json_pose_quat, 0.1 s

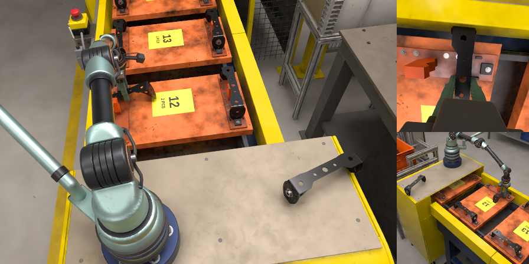R 355 443 28, 1 1 -100, 71 70 1, 28. Camera -81 -266 849, 45 39 -81, 61 -79 -4
{"arm": {"position": [0.355, 0.443, 0.028], "rotation": [0.001, 0.386, 0.922, 0.004], "gripper": 0.028}}

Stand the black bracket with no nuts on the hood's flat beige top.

{"arm": {"position": [0.353, 0.441, 0.044], "rotation": [0.000, 0.390, 0.921, -0.001], "gripper": 0.018}}
